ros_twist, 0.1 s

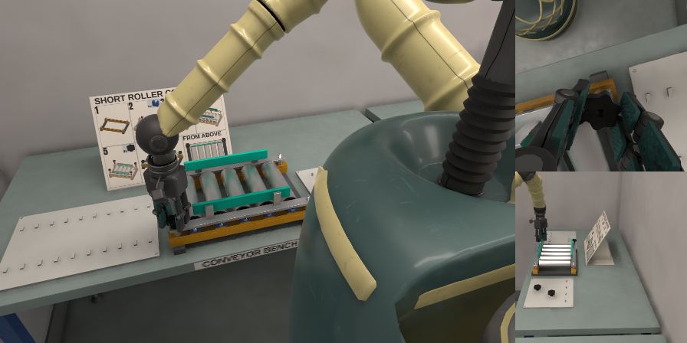R 509 294 94, 0 0 -100, 56 83 0, 36. Base. Camera -157 282 659, 79 -24 -56, -31 -95 -2

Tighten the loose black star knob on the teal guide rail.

twist: {linear: {x: 0.000, y: 0.000, z: 0.000}, angular: {x: 0.00, y: 0.00, z: 0.00}}
gripper: {position: 0.026}
cmd_vel: {linear: {x: 0.000, y: 0.000}, angular: {z: 0.00}}
